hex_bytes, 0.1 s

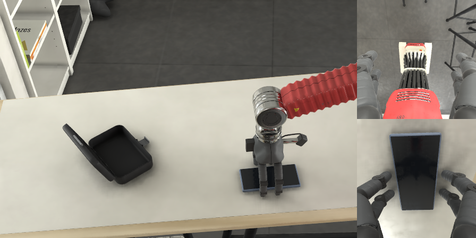R 125 1165 949, 0 100 0, 5 0 -100, 83, tips 18 -49 147, 18 50 146, -18 50 146, -18 -50 146. L -86 987 462, 0 100 0, 12 0 99, 126, tips 18 74 147, 18 -74 147, -18 -74 147, -18 74 147. Camera 1179, -6 71 71, 100 8 0

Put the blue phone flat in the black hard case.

8008008008008008006B08008268008007DA8008007DA800800827800800800800800800800000800800800800800800800800800800800800
